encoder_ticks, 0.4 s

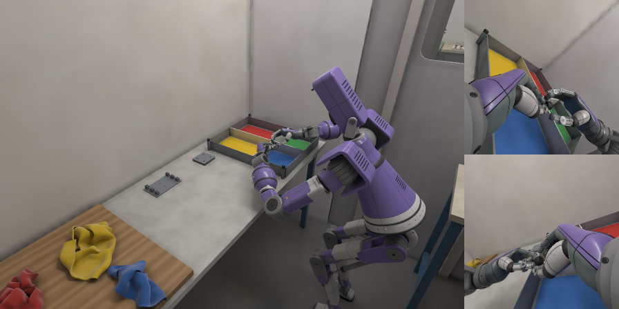R joints 66 68 -48 127 14 -18 117, 530 -114 950, 30 86 -42, 94 -19 29, 32, tips 15 23 125, 21 69 126, 4 70 126, -12 70 122. L joints 75 29 -48 99 93 -31 43, 539 -86 940, -27 -95 -16, -96 27 0, 0, tips 15 -37 124, 16 -57 125, 7 -44 68, -10 -41 61. Torso joints 330. Base. Camera -117 1202 1760, 50 -69 -52, -82 -58 -2
2804,2827,1506,3490,2203,1838,3378,32,15,23,125,21,69,126,4,70,126,-12,70,122,2896,2376,1503,3169,3104,1700,2536,0,15,-37,124,16,-57,125,7,-44,68,-10,-41,61,330,0,0,2048

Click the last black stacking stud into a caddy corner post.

2804,2822,1505,3488,2201,1836,3376,28,15,25,124,21,69,125,4,68,125,-12,69,122,2896,2376,1503,3169,3104,1700,2536,0,15,-39,123,16,-55,124,7,-44,68,-10,-41,61,330,0,0,2048
